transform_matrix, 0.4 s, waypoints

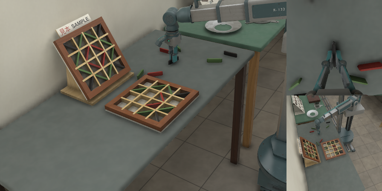R 248 -629 23, 0 0 -100, -20 -98 0, 7. Camera 1592 309 910, -63 -54 -56, -61 79 -9
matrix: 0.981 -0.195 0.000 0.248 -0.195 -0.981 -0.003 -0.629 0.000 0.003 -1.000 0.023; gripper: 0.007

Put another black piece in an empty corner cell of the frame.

matrix: 0.980 -0.199 0.003 0.298 -0.199 -0.980 0.004 -0.628 0.002 -0.004 -1.000 0.083; gripper: 0.000
